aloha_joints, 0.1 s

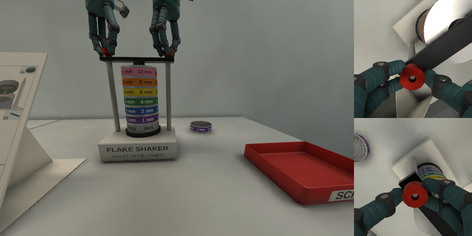R joints 129 48 -78 68 109 -104 -84, 566 -106 301, 0 0 -100, -70 71 0, 20, tips 0 -18 145, 12 19 146, -12 19 147. L joints 141 36 -104 51 128 -93 77, 599 59 301, 1 -3 -100, -80 -60 1, 20, tips 0 20 145, 12 -17 147, -12 -17 146. Torso joints 418. Base. Head -16 14. Camera 191 -26 199, 93 -27 -25, -28 -96 0
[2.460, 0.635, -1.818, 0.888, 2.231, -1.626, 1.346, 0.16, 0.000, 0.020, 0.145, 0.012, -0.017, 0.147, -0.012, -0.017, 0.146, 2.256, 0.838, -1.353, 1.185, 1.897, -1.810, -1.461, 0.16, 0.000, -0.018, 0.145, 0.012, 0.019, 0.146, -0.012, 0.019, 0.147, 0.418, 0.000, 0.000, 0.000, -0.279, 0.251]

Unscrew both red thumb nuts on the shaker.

[2.481, 0.619, -1.888, 0.880, 2.289, -1.600, 1.787, 0.04, 0.000, 0.001, 0.137, 0.012, -0.003, 0.141, -0.012, -0.002, 0.141, 2.232, 0.827, -1.312, 1.171, 1.868, -1.834, -1.925, 0.04, 0.000, 0.000, 0.138, 0.012, 0.005, 0.141, -0.012, 0.004, 0.141, 0.420, 0.000, 0.000, 0.000, -0.277, 0.251]
